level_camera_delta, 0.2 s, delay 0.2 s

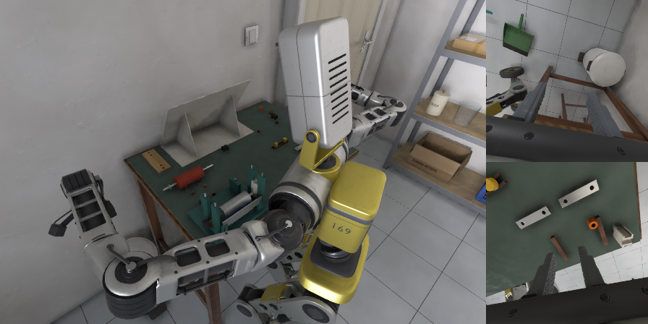R 354 678 1038, 10 98 -20, 88 1 47, 33. L -362 664 446, -1 100 0, -68 -1 74, 60. Base. Camera 805, 1 65 76, 100 -2 0

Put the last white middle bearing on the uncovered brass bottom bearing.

R599525508497504497500 L500500500 B500500500
